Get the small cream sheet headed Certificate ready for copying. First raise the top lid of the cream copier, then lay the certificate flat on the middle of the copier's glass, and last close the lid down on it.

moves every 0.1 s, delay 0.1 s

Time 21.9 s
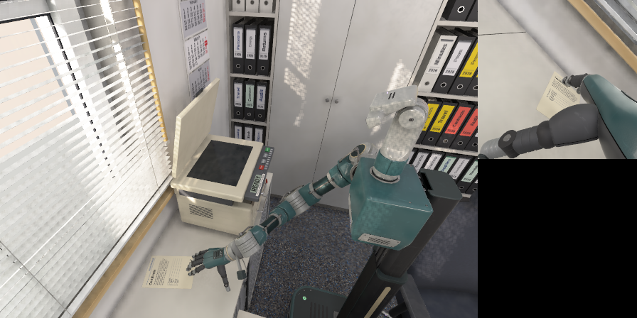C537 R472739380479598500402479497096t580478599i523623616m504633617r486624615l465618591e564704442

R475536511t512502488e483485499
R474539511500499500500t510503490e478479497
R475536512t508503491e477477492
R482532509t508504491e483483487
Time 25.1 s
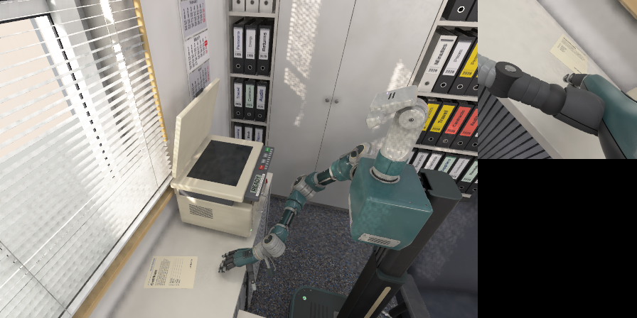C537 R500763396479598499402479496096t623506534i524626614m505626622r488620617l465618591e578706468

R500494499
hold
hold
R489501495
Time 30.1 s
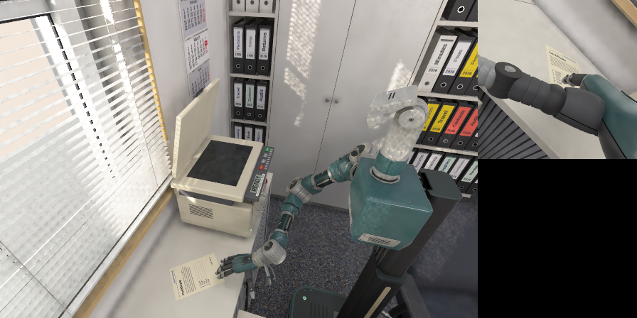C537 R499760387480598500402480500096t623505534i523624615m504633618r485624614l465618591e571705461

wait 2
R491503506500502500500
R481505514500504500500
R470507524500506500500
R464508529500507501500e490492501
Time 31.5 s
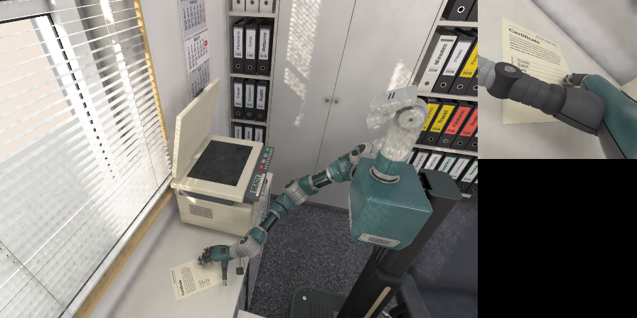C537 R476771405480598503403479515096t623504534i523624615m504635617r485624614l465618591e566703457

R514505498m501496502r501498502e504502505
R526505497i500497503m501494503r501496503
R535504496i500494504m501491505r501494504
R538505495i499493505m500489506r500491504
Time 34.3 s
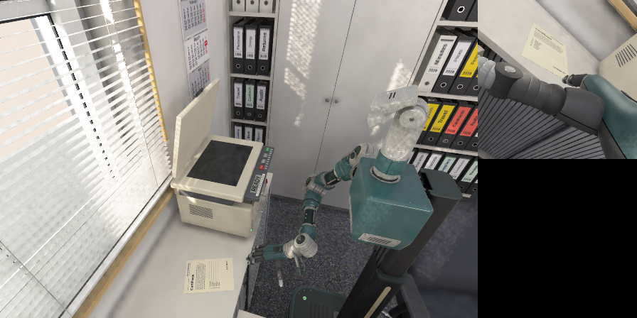C537 R531760400480598504403479515096t623504534i523624615m504633618r485624615l465618591e593711473

R478503486500498500500
R466505479500497500500
R458506474500496500500e469498475
R454506471500496500500
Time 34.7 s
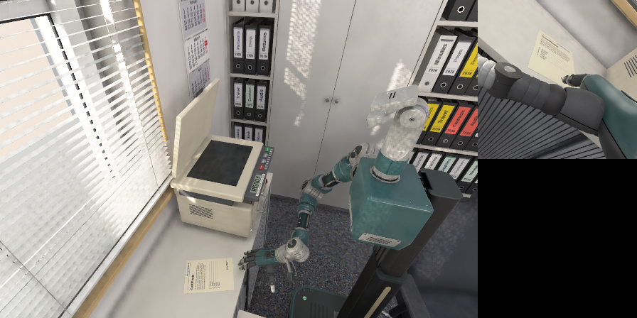C537 R520762393480598503403480512096t623504534i523624615m504633618r485624615l465618591e588711468

R454506471500496501500
R455506471500496501500
R457506473500496501500e472492467
R467509479
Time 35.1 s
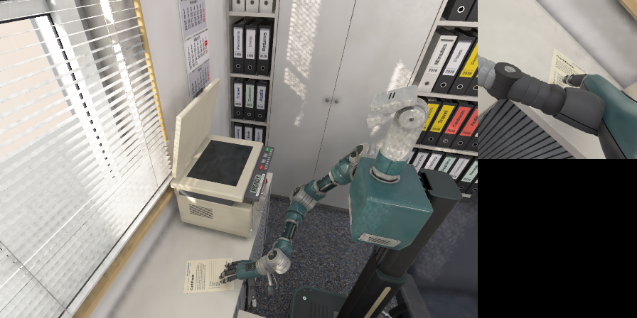C537 R500765382480598502402480506096t623504534i523624615m504633618r485624615l465618591e575710454

R479514487
R491518494500499500500
R498518498
R501511499
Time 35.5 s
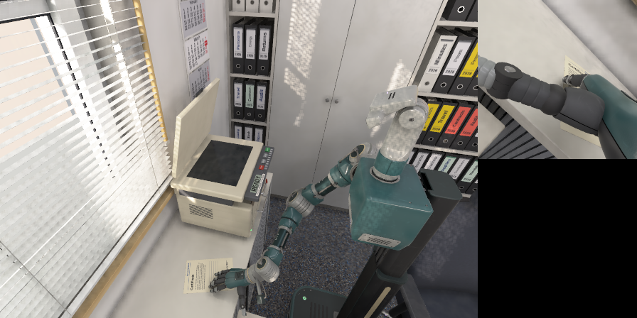C537 R492771377480598502402480504096t623504534i523624615m504633618r485624615l465618591e569708445

R504506500r501499500
R513505500i500501499m501497502
R524504501i500502498m501495503r502498500e510506511
R532504502i500504497m501492505r501496501
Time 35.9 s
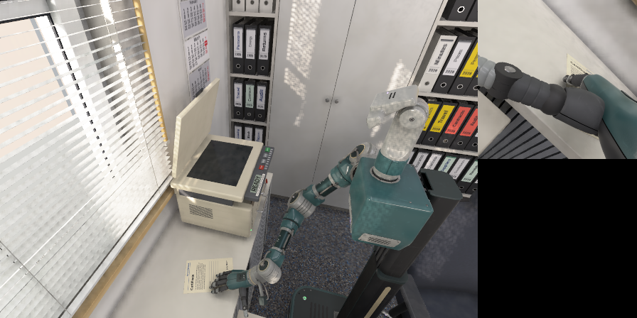C537 R495772377478598502403478504096t623504534i523626614m504636616r486626614l465618591e571709444

R534504503i501505496m500489506r501495502
R534504503i501505496m499488506r499494504
R533504502i500501500m498487507r498494505e515505511
R534505502i500498501m498487506r498495504
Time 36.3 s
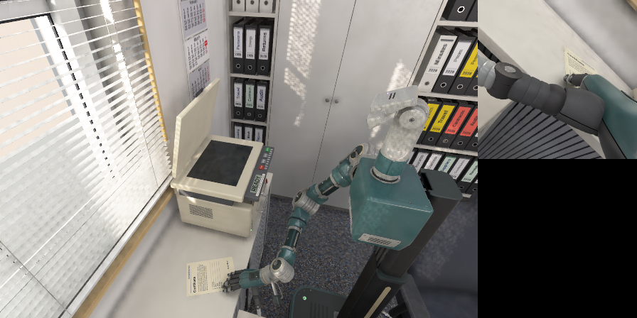C537 R507772377477597502403477504096t623504534i524628612m504633617r486623615l465618591e577712449

R534505502i499496503m498488506r498496503
R534505503m499490506r499497502
R531505503m501492505r501498501e513504510
R521503502m502494504r503498500
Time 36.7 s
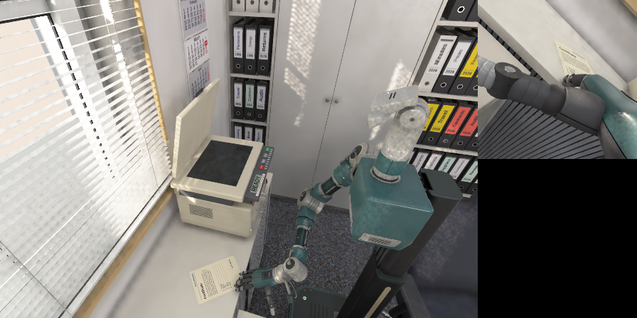C537 R520771378477597502403477504096t623504534i523625615m502632619r484623616l465618591e584715453

R510498500m503495503r504501498
R505487499m503495503r504502497
R503476499m502497501r501502498
R502471500m500502498r498500500e494495506
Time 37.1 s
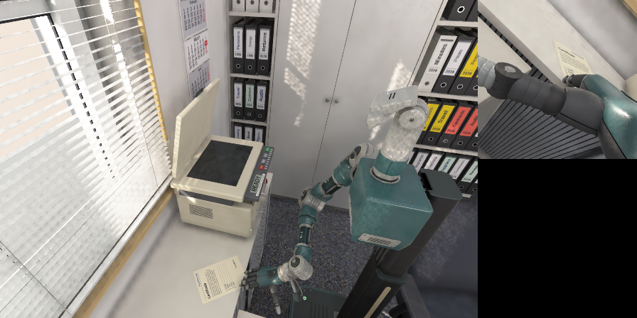C537 R524768379479598502402479504096t623504534i523624615m506628621r488624613l465618591e585715455

R501474500m498504497
R501484499m498504498r498499501
R501494499500500500500
hold
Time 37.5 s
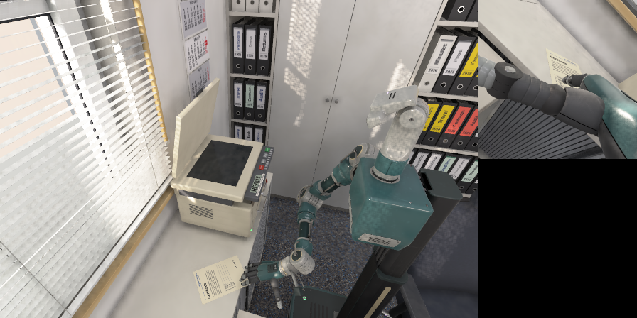C537 R524759379480598502402479504096t623504533i523624615m504633618r486624614l465618591e584714457

hold
R492505498500499500500
R483511497500498500500
R477516497500498500500
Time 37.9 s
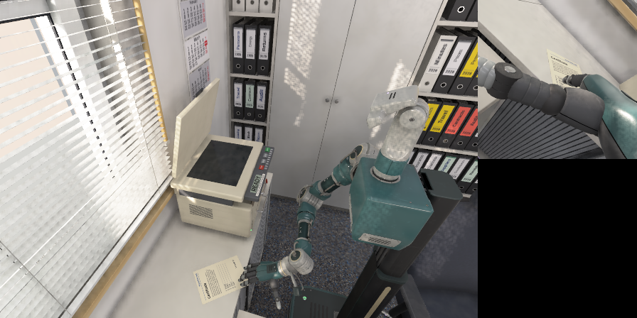C537 R522761379479598501402479503096t623504533i523624615m504633618r486623614l465618591e583713457

R478518498500498500500
R485518498e493498496
R493517498500499501500
R498516498
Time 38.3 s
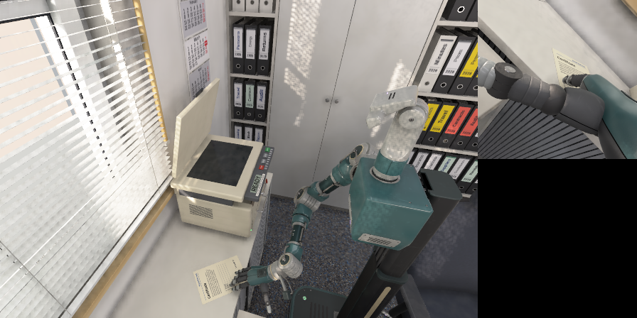C537 R514768378480598501402480501096t623504533i523624615m504633618r486623614l465618591e580713454

R500515499
R500509499
R503506500i501500500r500500501
R510505500i501501499m500496502r500498502
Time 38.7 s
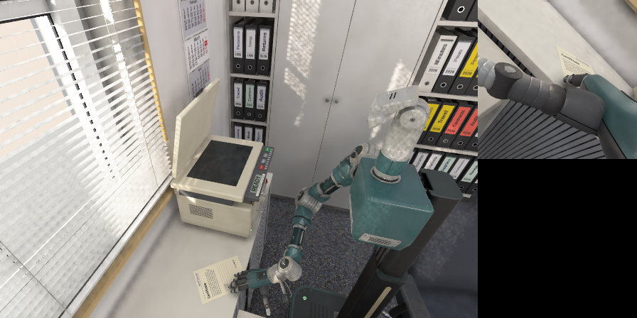C537 R513772377477597501403477501096t623504533i523625614m504635616r485625614l465618591e580713453

R519504501i502503498m500494503r501496503
R526503501i501504497m500491505r501494505e510502508
R527503502i501505496m500489506r501492505
R518502501500500497500i499500500m500488507r500490505
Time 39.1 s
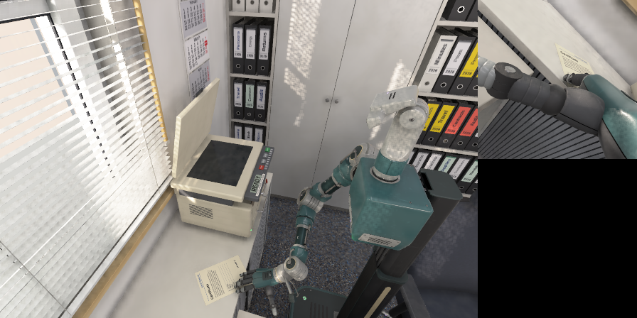C537 R520772378477597501403477501096t623504533i525628612m504634617r486625615l465618591e584714455

R509498500i499497502r499495502
R503489501i499496503r499499500
R502478501m500495504r499502497
R501472499m500503499
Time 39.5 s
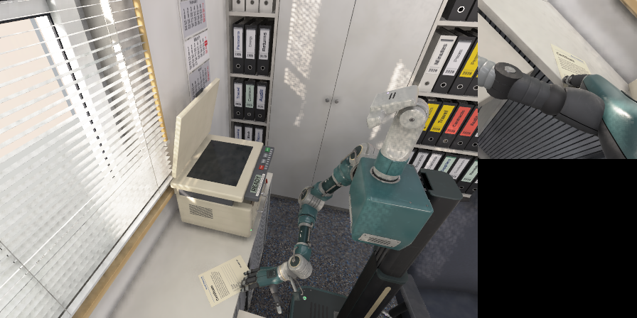C537 R523769378479598501402479501096t623504533i523624615m504625622r485621616l465618591e585714456

R501473498m500508496r500502499e493495504
R501484498m500507496
Rm500504497
R501499499
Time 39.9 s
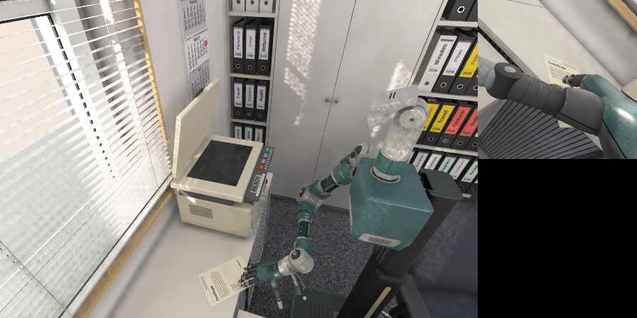C537 R524760378479598500402479501096t623504533i523624615m504632619r485624615l465618591e583713458

hold
R501498499501498501500t496494516i498486507m500475507r502484507l505491508
R501490499503491504500t480484547i498482509m500474508l507488510
R502481499505483507500t455481567r502488505
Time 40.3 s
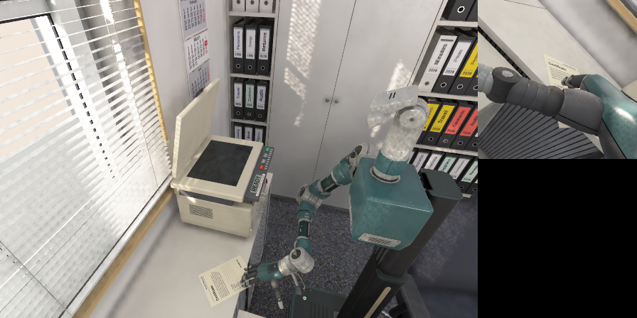C537 R524759378478598501402478498096t620500544i522616620m504618623r486614619l468613596e583713458

R504475499506477509500t427487564m500494501r501496501l502495504
R505473499507474510500t414500542l501497502e485479529
R505474499508473511500
R504475500509473510500
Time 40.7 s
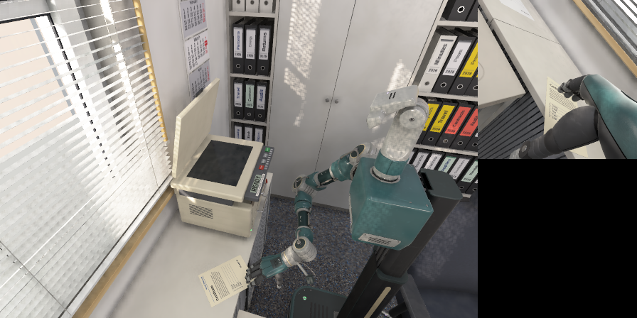C537 R525748378465594500413467464096t532484621i521606624m504607626r488607622l471603603e579707468

R504477501510474510500t491502500e483470526
R504479502511474510500
R503482504512474509500t499500500
R503484506513475509500
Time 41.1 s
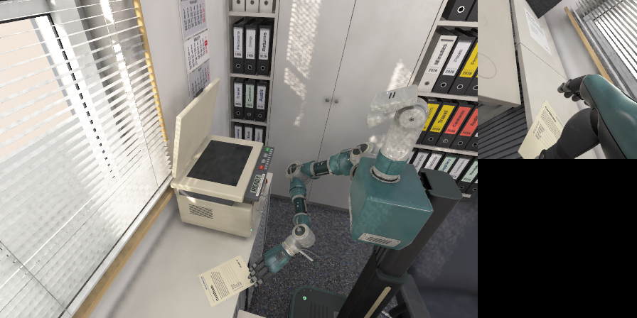C537 R526739379451587498439465429096t515488623i521606624m504606626r488607622l472602604e572695479

R502487507514475509500e481461519
R502490508515476509500
R502492510516477509500e480457512
R502494511516477510500
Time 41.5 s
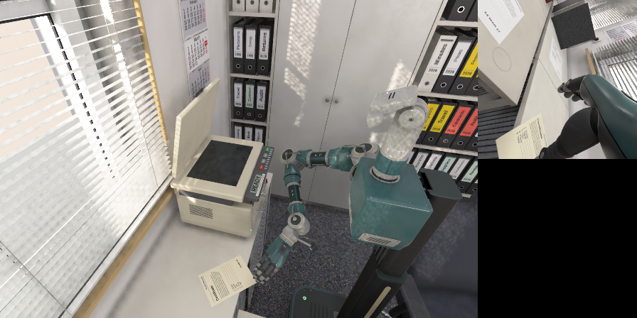C537 R526733383441580497473476407096t515488623i521606624m504606626r488607622l472602604e564679486

R502496512517477510500
R502497511518478509500
R501498510519478509500e478452494
R501500510519478509500
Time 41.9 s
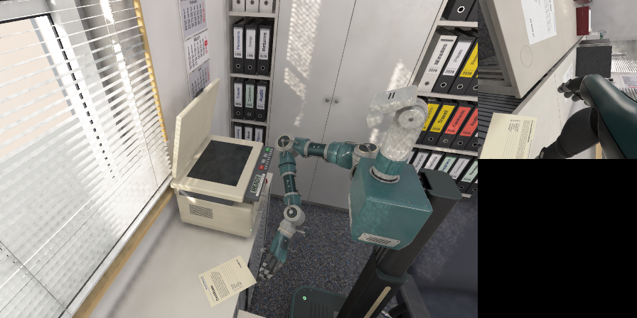C537 R526731388431572494507499400096t515488623i521606624m504606626r488607622l472602604e557662489

R501503509519479508500
R501505507520480507500
R500507505521480507500
R500509504522480507500
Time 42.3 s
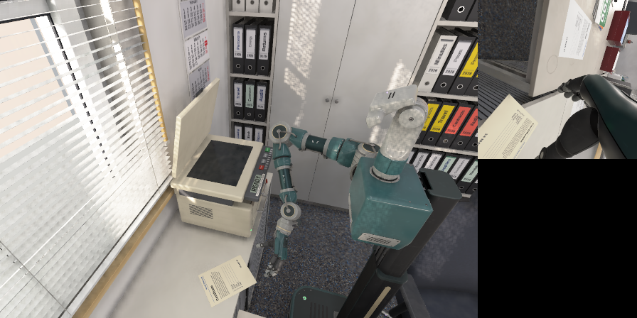C537 R526732392425565491535529411096t515488623i521606624m504606626r488607622l472602604e548644482

R501511503522481507500e481473461
R501513502523481507500e485485464
R501514502523482507500e486490463
R500515501523483507500e487495460
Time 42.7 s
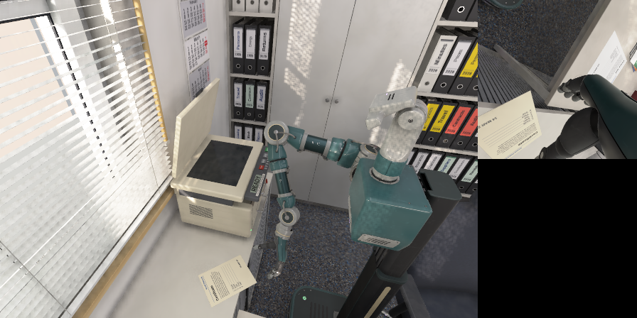C537 R526737393421560489553559438096t515488623i521606624m504606626r488607622l472602604e539632466

R501516500524483506500e489500460
R501517499524483506500e490505463
R501517498524482507500e492513466
R501521498523483508500e494524474
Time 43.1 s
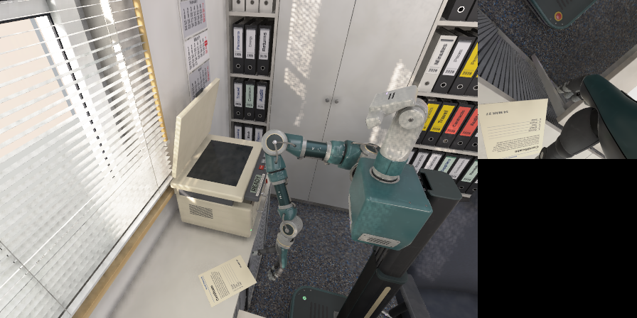C537 R525744394418555488556579476096t515488623i521606624m504606626r488607622l472602604e535632450

R499531499518484512500
R495538499511486516500e504561501
R491540499503488519500e513574524
R488536503498490520500e520570534
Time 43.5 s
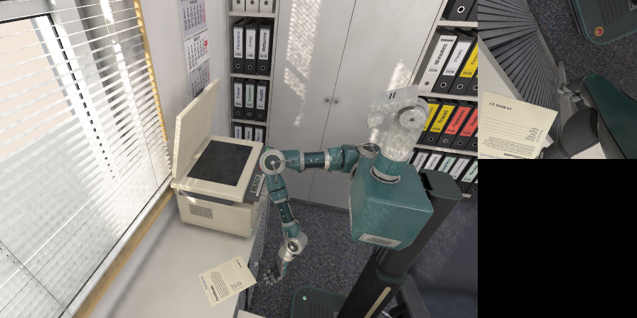C537 R524757392412542481542591507096t515488623i521606624m504606626r488607622l472602604e534648442

R484524506496492519500e521551532
R482514506496494516500e519534527
R487505504497496509500
hold
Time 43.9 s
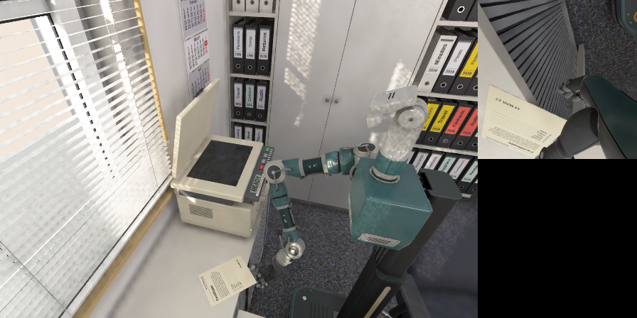C537 R516765394406519470518598506096t515488623i521606624m504607626r488607622l472602604e541671454

hold
hold
hold
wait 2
R501499500
